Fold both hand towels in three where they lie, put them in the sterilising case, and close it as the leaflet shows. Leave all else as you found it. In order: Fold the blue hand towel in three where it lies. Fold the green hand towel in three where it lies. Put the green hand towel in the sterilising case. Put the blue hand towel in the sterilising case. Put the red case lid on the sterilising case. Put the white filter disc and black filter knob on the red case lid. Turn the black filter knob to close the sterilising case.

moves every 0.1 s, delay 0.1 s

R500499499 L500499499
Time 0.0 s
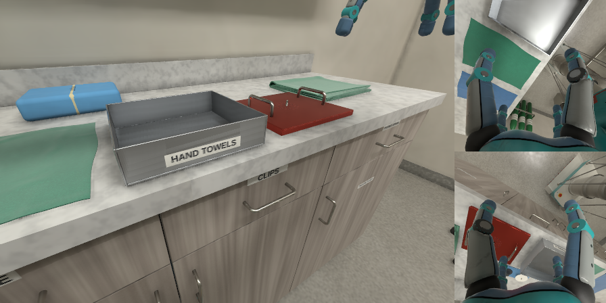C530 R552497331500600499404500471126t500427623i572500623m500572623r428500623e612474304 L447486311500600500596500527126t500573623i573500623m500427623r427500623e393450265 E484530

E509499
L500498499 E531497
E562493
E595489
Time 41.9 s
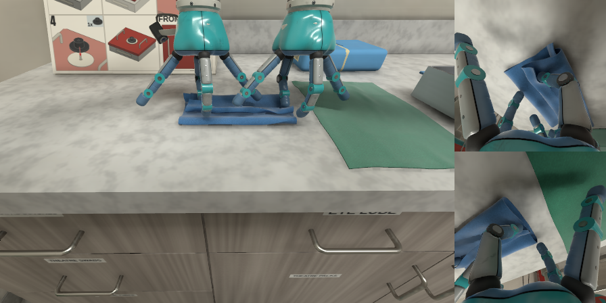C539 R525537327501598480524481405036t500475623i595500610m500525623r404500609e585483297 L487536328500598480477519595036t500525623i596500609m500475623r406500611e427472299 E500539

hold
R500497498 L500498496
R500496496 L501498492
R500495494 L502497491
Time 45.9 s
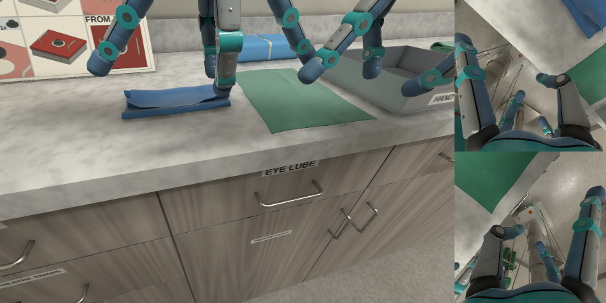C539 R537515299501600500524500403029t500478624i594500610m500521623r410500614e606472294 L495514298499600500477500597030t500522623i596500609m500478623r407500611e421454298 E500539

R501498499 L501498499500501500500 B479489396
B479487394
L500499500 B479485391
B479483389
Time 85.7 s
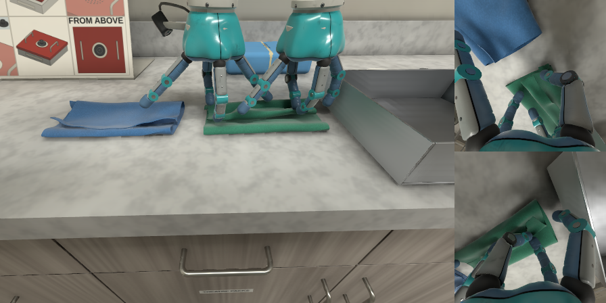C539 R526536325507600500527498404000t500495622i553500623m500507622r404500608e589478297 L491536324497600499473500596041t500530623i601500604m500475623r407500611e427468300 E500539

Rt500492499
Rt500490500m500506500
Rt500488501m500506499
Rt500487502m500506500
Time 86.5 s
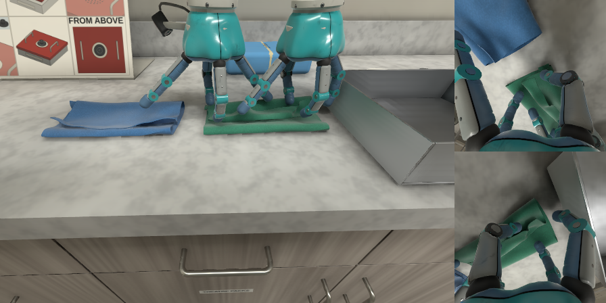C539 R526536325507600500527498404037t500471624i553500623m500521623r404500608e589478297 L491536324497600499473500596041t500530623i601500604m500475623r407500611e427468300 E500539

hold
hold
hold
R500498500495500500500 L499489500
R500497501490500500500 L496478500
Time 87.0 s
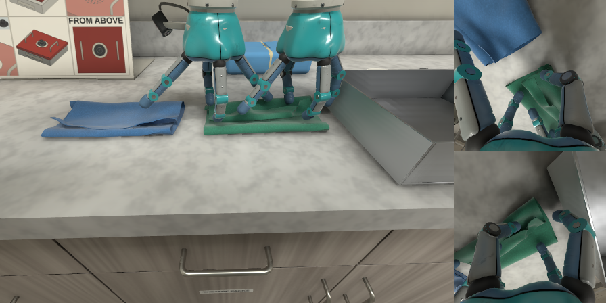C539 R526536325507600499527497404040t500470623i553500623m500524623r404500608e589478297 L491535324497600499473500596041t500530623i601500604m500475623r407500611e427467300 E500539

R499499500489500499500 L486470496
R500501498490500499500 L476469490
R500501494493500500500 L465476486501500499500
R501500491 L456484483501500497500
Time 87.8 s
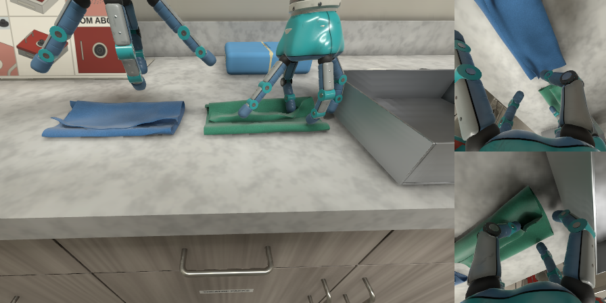C539 R527536321508598482527481406040t500470623i553500623m500524623r404500608e588479297 L461518314500600501473499596041t500530623i601500604m500475623r407500611e393456290 E500539

R500496489 L453490482
R500496489 L453489483
R500498489 L454489483
R499499490 L457490484
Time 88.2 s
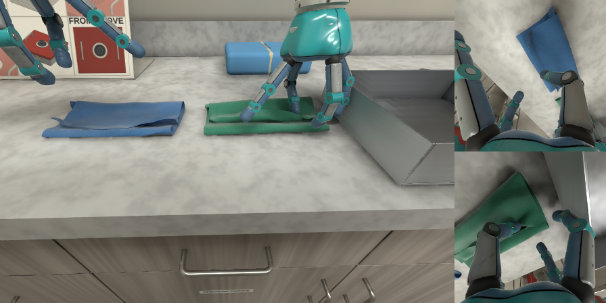C539 R527536317508598482527481406040t500470623i553500623m500524623r404500608e590479296 L443515307500600501473499596041t500530623i601500604m500475623r407500611e375452276 E500539

R499498494 L473493490
hold
hold
hold
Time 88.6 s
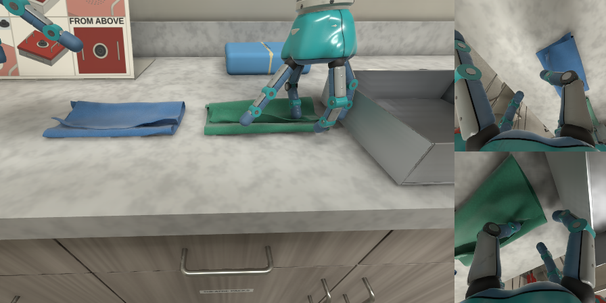C539 R527536315508598482527481406040t500470623i553500623m500524623r404500608e590479296 L434513304500600500473499596041t500530623i601500604m500475623r407500611e370451270 E500539

hold
hold
L500498499
R499498499
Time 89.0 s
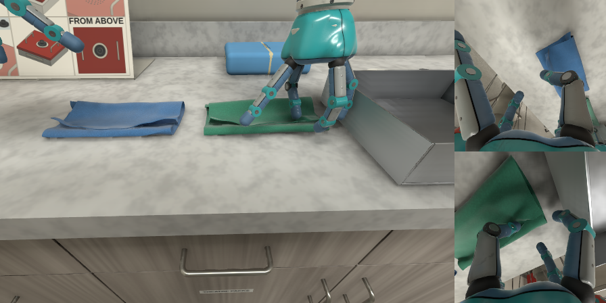C539 R527536315508598482527481406040t500470623i553500623m500524623r404500608e590479296 L434513304499600500473500596041t500530623i601500604m500475623r407500611e370451270 E500539

hold
hold
hold
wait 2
R496489500505500502500
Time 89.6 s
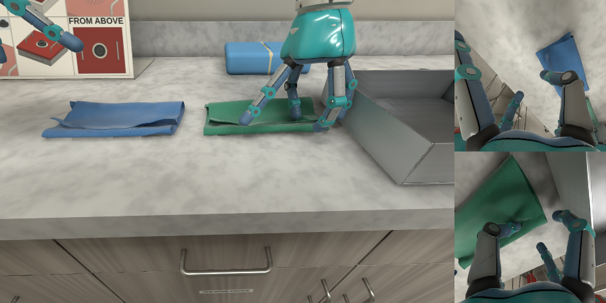C539 R527535315508598482527481406040t500470623i553500623m500524623r404500608e590479296 L434513304499600500473500596041t500530623i601500604m500475623r407500611e370451270 E500539

R492481501509501503500
R488484505509504503500
R486491509507506503500
R484494510506508503500
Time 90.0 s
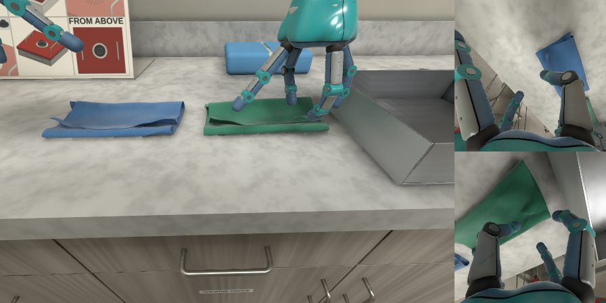C539 R522530317503600494523494403040t500470623i553500623m500524623r404500608e589476297 L434513304499600500473499596041t500530623i601500604m500475623r407500611e370451271 E500539

R483496511506509502500
R480501513504510501500
R479505514502511501500
R486503509501507500500
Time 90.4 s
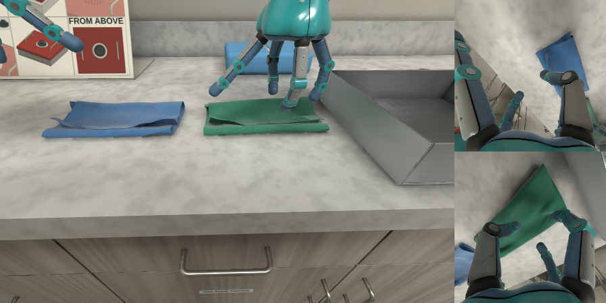C539 R514531323501600499510499401040t500470623i553500623m500524623r404500608e581477299 L434513304499600500473499596041t500530623i601500604m500475623r407500611e370451271 E500539

R496500502
hold
hold
Rt500506500i507500500m500499500r498500498
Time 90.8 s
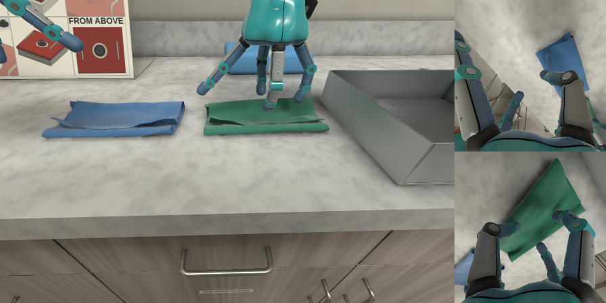C539 R512531324501600500506500400040t500470623i553500623m500524623r404500608e580477299 L434513304499600500473499596041t500530623i601500604m500475623r407500611e370451270 E500539

Ri508500500
Ri513500498
R500498499i513500497r498500498
Rt500501500i513500496
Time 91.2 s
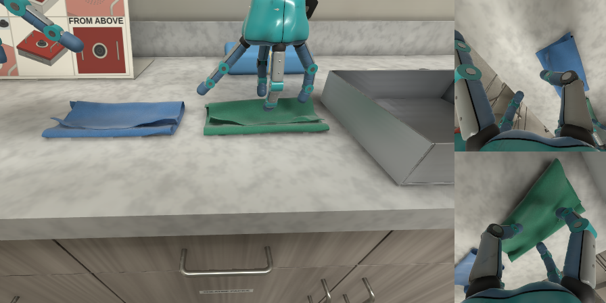C539 R512531324501600500506500400034t500476623i562500623m500524623r403500608e580477299 L434513304499600500473500596041t500530623i601500604m500475623r407500611e370451270 E500539

Ri513500496r498500498
Ri512500495
Ri510500496
Ri508500497
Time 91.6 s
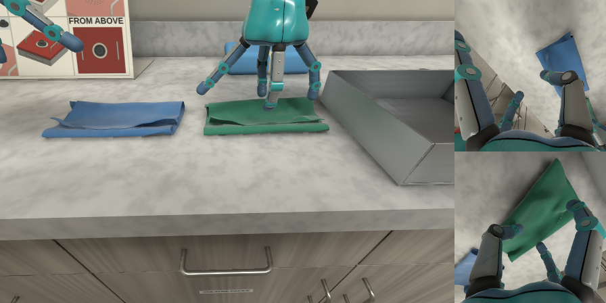C539 R512531324501600500506500400033t500477623i577500618m500524623r403500608e580477299 L434513304499600500473500596041t500530623i601500604m500475623r407500611e370451270 E500539

Ri506500498
Ri505500498
Ri505500498
R500500499i505500498
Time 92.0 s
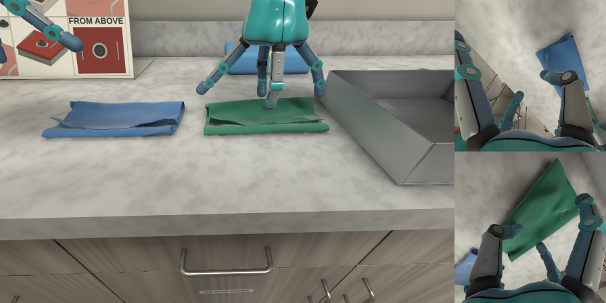C539 R512531324501600500506500400033t500477623i585500615m500524623r403500607e580477299 L434513304499600500473500596041t500530623i601500604m500475623r407500611e370451270 E500539

R500507501i505500498
R500515502i505500497
R500514502i505500497
R500509501i504500497
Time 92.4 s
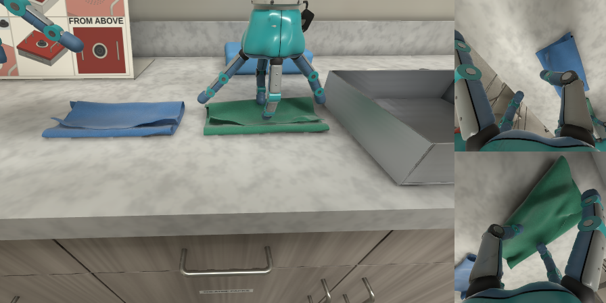C539 R512537325501600500506500400033t500477623i591500612m500524623r403500607e579480299 L434513304499600500473500596041t500530623i601500604m500475623r407500611e370451270 E500539

R500506500
R500505499
R500502499
hold
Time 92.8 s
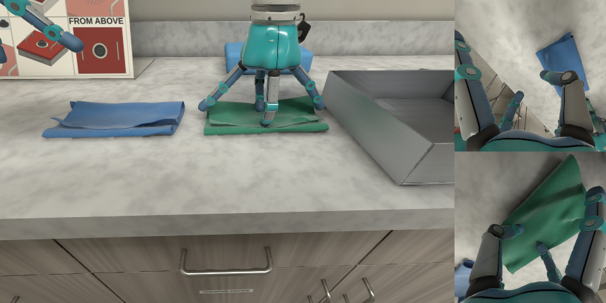C539 R512539325501600500506500400033t500477623i594500610m500523623r403500607e579481299 L434513304499600500473499596041t500530623i601500604m500475623r407500611e370451271 E500539

hold
Rt500509501m500494501
hold
Rt500508501
Rt500512498m500494500
Rt500513497m500494500
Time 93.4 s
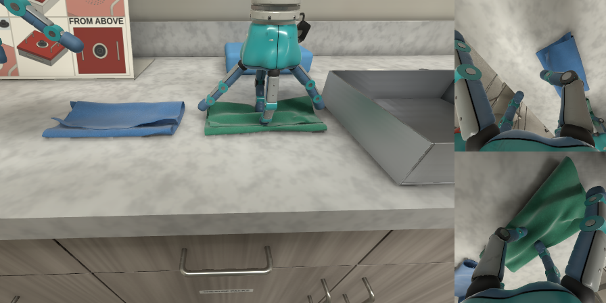C539 R512539325500600500506500400018t500486624i594500610m500518624r403500607e579481299 L434513304499600500473499596041t500530623i601500604m500475623r407500611e370451271 E500539

Rm500493499
Rm500493499
Rm500492498
Rm500492498
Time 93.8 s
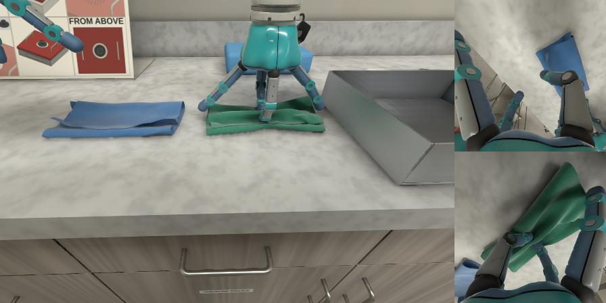C539 R512539325501600500506500400002t500496622i594500610m500512623r403500607e579481299 L434513304499600500473499596041t500530623i601500604m500475623r407500611e370451271 E500539

Rm500491497
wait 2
R501497500
R501492500
R500486500
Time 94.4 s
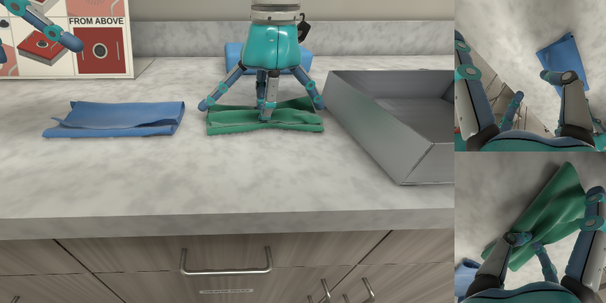C539 R512538325501600500506500400001t500495623i594500610m500510623r403500607e579480299 L434513304499600500473500596041t500530623i601500604m500475623r407500611e370451270 E500539

R500481499
R500478499
R500476499
R501475499
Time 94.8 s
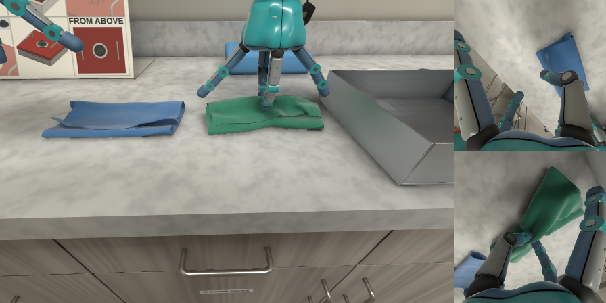C539 R512531325501600500506500400001t500495623i594500610m500509623r403500607e580476299 L434513304499600500473500596041t500530623i601500604m500475623r407500611e370451270 E500539

R500477500
R500485500
hold
hold
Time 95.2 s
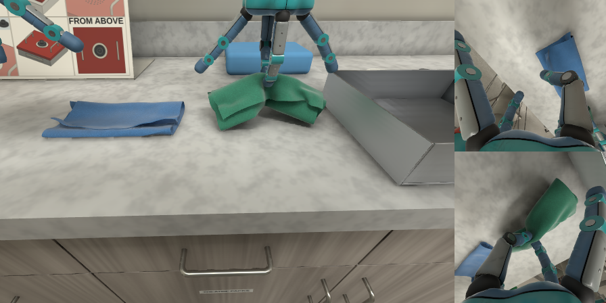C539 R512523326501600500506500400001t500495623i594500610m500509623r403500607e580473299 L434513304499600500473500596041t500530623i601500604m500475623r407500611e370451270 E500539

hold
hold
hold
hold
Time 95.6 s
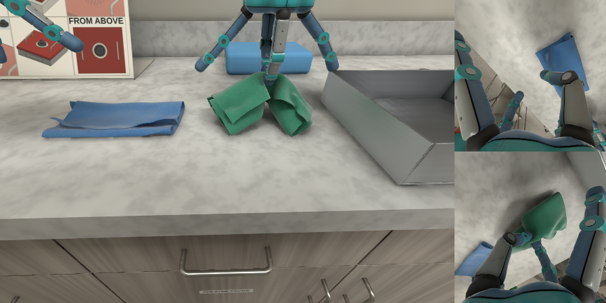C539 R512524326501600500506500400001t500495623i594500610m500509623r403500607e580473299 L434513304499600500473500596041t500530623i601500604m500475623r407500611e370451270 E500539

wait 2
R498501498
R496505498
R495508499
R495509499
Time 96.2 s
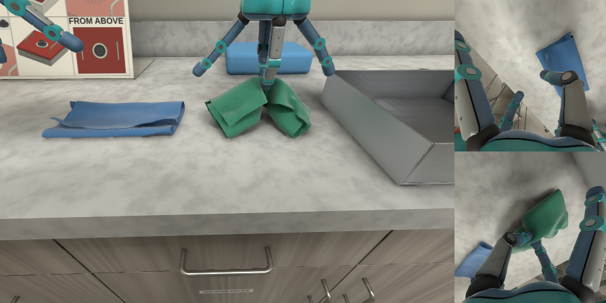C539 R511526325501600500506500400001t500495623i594500610m500509623r403500607e578474299 L434513304499600500473500596041t500530623i601500604m500475623r407500611e370451270 E500539

R496510499
R497512499
R499514499
R500514499
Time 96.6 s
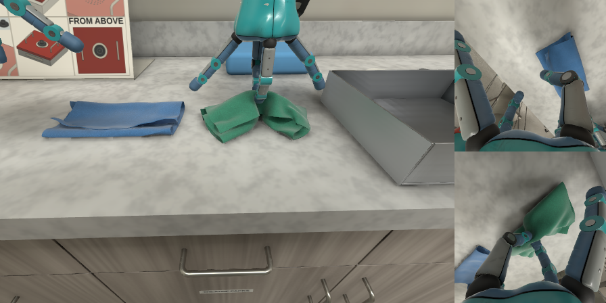C539 R509533325501600500506500400001t500495623i594500610m500509623r403500607e577477299 L434513304499600500473500596041t500530623i601500604m500475623r407500611e370451270 E500539

R500513499
R500512499
R500507499
hold
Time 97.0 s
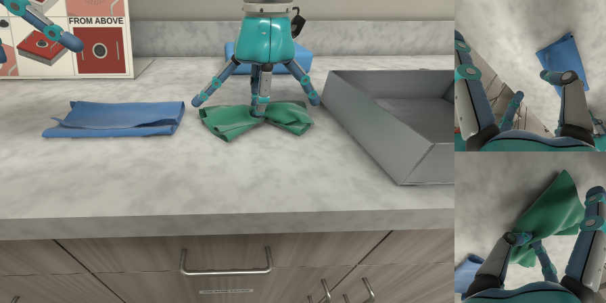C539 R509538325501600500506500400001t500495623i594500610m500509623r403500607e577480299 L434513304499600500473500596041t500530623i601500604m500475623r407500611e370451270 E500539

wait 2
R500501499
R500503499
R500503499
hold
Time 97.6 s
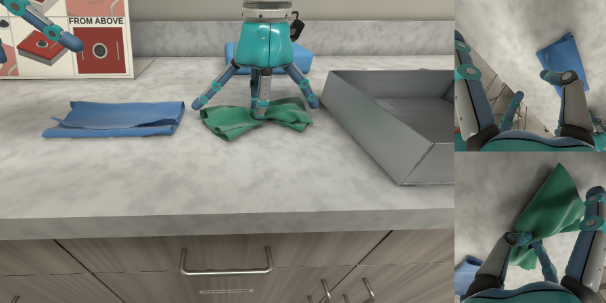C539 R509539325501600500506500400001t500495622i594500610m500509623r403500607e577481299 L434513304499600500473499596041t500530623i601500604m500475623r407500611e370451271 E500539

hold
Rt500492499m500506500
hold
Rt500492499
Rt500489501m500506500
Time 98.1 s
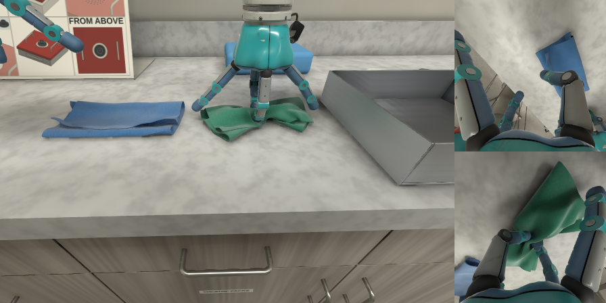C539 R509539325501600500506500400009t500490620i594500610m500512622r403500607e577481299 L434513304499600500473500596041t500530623i601500604m500475623r407500611e370451270 E500539

Rt500487502
Rt500486503m500506500
Rt500485503m500506500
Rt500488502m500507500
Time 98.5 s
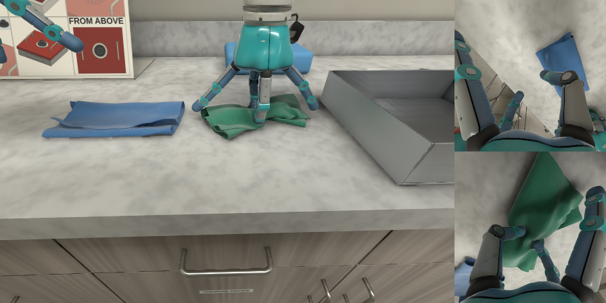C539 R509539325501600500506500400026t500478622i594500610m500517622r403500607e577481299 L434513304499600500473499596041t500530623i601500604m500475623r407500611e370451271 E500539

R501499499m500508501
Rm500508501
Rm500509501
Rm500508501
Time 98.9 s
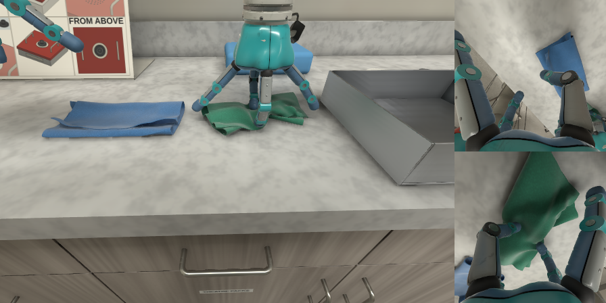C539 R509539325501600500506500400041t500471622i594500610m500526623r403500607e577481299 L434513304499600500473500596041t500530623i601500604m500475623r407500611e370451270 E500539

hold
hold
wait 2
Lt500495501i494500506
Li489500510
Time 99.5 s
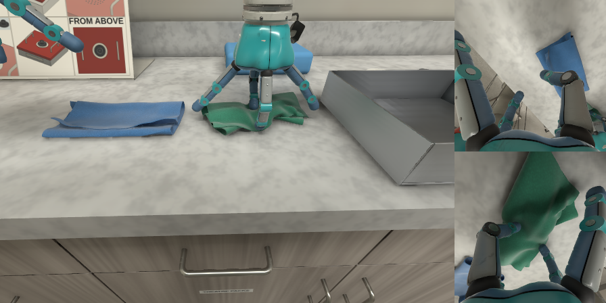C539 R509539325501600500506500400046t500471622i594500610m500531623r403500607e577481299 L434513304499600500473500596041t500530623i601500604m500475623r407500611e370451271 E500539

Lt500496500
Li489500509
Li488500508
Li488500508
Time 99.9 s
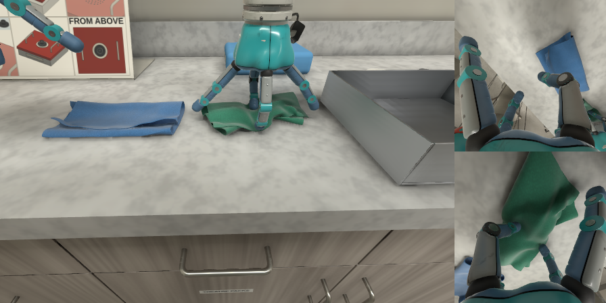C539 R509539325501600500506500400046t500471622i594500610m500531623r403500607e577481299 L434513304499600500473500596036t500525623i589500614m500475623r407500611e370451271 E500539

hold
Li493500504r496500496
Li496500502
hold
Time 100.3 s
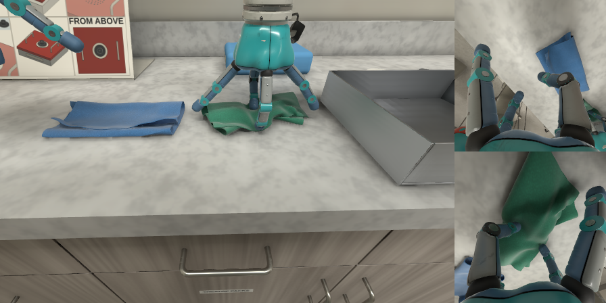C539 R509539325501600500506500400046t500471622i594500610m500531623r403500607e577481299 L434513304499600500473500596036t500525623i579500621m500475623r407500611e370451271 E500539

Li498500501
Li498500501
R500498500 L503499500
R500491500 L515500507500500501500
R501483500 L527501515i499500500
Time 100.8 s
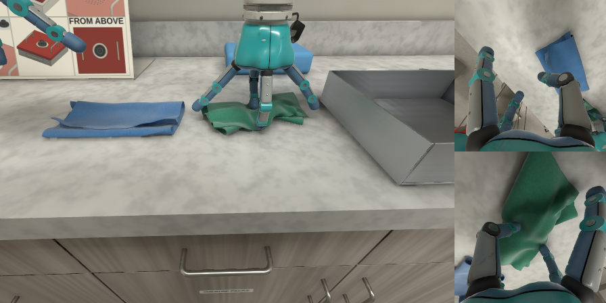C539 R509538325501600500506500400048t500469623i594500610m500531623r403500607e577480299 L436513305499600500473499596036t500525623i576500623m500475623r407500611e373452273 E500539

R502479501 L533502518500500502500
R501478500 L534503518500500502500i499500500
R500477499 L534503517500500502500i498500500e534501525
R501479500 L531502516i497500501
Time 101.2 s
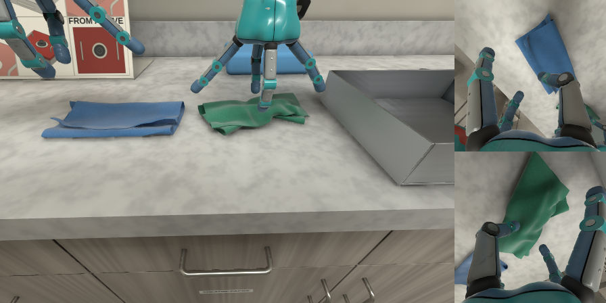C539 R510527325501600500506500400049t500469623i594500610m500531623r403500607e578475299 L452515314496600499473499596036t500525623i573500623m500475623r407500611e387453286 E500539

R501487500 L519500510i496500501
Li496500501
L499498499i496500501
Li496500501
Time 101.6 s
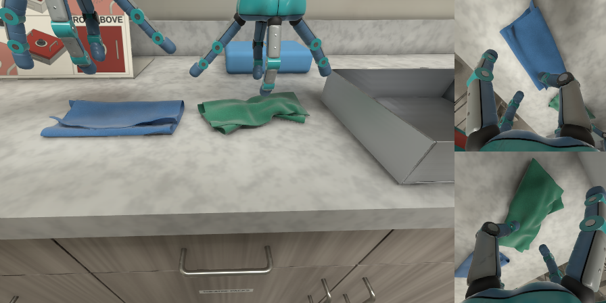C539 R510525326501600500506500400049t500469623i594500610m500531623r403500607e578474300 L455515316496600500473499596036t500525623i569500624m500475623r407500611e392453289 E500539

R500499499 Li496500500
hold
Li497500500
R500499499 Li495500500
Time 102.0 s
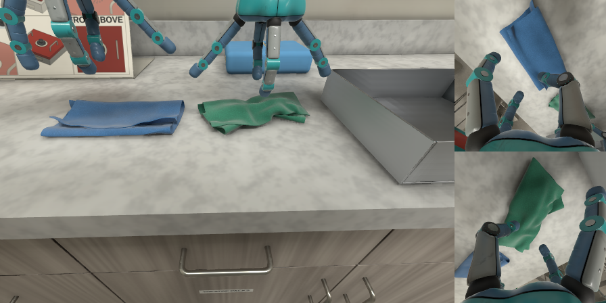C539 R510525325501600500506500400049t500469623i594500610m500531623r403500607e578474300 L455515316496600500473499596036t500525623i565500624m500475623r407500611e392453289 E500539

Li495500500r496500496
Li495500500
Li495500500
Li495500500
Rt500506500i491500507m500494500r497500497 Li495500500
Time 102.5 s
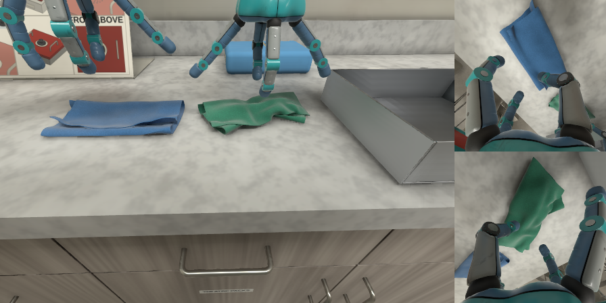C539 R510526326501600500506500400049t500469623i594500610m500531623r403500607e578474300 L455515316496600500473499596036t500525623i557500624m500475623r407500611e391453289 E500539

Ri488500508 Li495500499
Ri488500508r498500498 Li496500499
Ri488500507 Li496500499
Rt500501500i487500506 Li497500499
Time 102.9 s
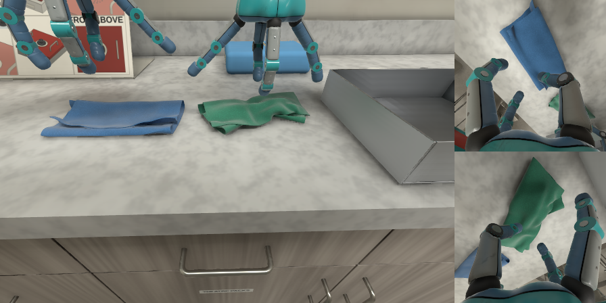C539 R510526326501600500506500400037t500475623i580500619m500525623r400500605e578474300 L455515316496600500473499596036t500525623i551500623m500475623r407500611e391453289 E500539

Ri487500506
Ri490500504
Ri492500502
Ri494500501
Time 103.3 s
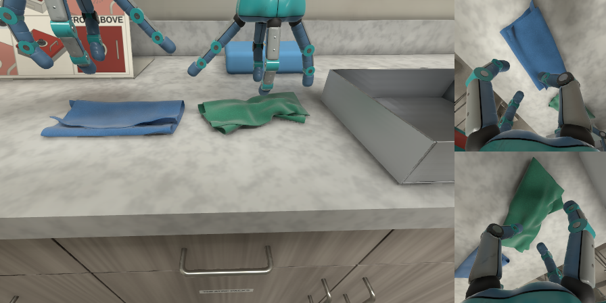C539 R510526326501600500506500400037t500475623i568500624m500525623r400500605e578474300 L455515316496600500473499596036t500525623i550500623m500475623r407500611e391453289 E500539

Ri495500501
Ri495500501
Ri495500500
hold
R504498501500499500500i496500500 L509500502
